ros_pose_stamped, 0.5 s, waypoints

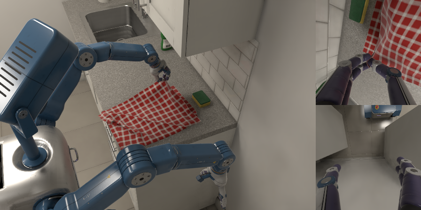R 659 -225 1014, 0 0 -100, 0 100 0, 126, tips 0 -75 146, 12 74 147, -12 74 147. L 721 412 1063, 41 17 -89, -83 -34 -45, 0, tips 0 6 145, 12 -3 146, -12 -2 146. Camera 253 -686 2095, 25 65 -72, 93 -38 -2
right_pose: {position: {x: 0.6592, y: -0.2248, z: 1.0145}, orientation: {x: 0.000, y: -1.000, z: 0.000, w: 0.001}}
right_gripper: {position: 0.1261}
right_thumb: {thumb_x: 0.0000, thumb_y: -0.0749, thumb_z: 0.1456}
right_index: {index_x: 0.0115, index_y: 0.0736, index_z: 0.1467}
right_middle: {middle_x: -0.0115, middle_y: 0.0736, middle_z: 0.1467}
left_pose: {position: {x: 0.7211, y: 0.4116, z: 1.0627}, orientation: {x: -0.807, y: 0.543, z: -0.126, w: 0.191}}
left_gripper: {position: 0.0000}
left_thumb: {thumb_x: 0.0000, thumb_y: 0.0058, thumb_z: 0.1454}
left_index: {index_x: 0.0115, index_y: -0.0025, index_z: 0.1465}
left_middle: {middle_x: -0.0115, middle_y: -0.0022, middle_z: 0.1462}

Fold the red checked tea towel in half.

right_pose: {position: {x: 0.6594, y: -0.2247, z: 1.0145}, orientation: {x: 0.000, y: -1.000, z: 0.000, w: 0.000}}
left_pose: {position: {x: 0.7427, y: 0.4337, z: 1.0497}, orientation: {x: -0.841, y: 0.482, z: -0.151, w: 0.195}}
left_thumb: {thumb_x: 0.0000, thumb_y: -0.0105, thumb_z: 0.1368}
left_index: {index_x: 0.0115, index_y: 0.0098, index_z: 0.1401}
left_middle: {middle_x: -0.0115, middle_y: 0.0096, middle_z: 0.1401}
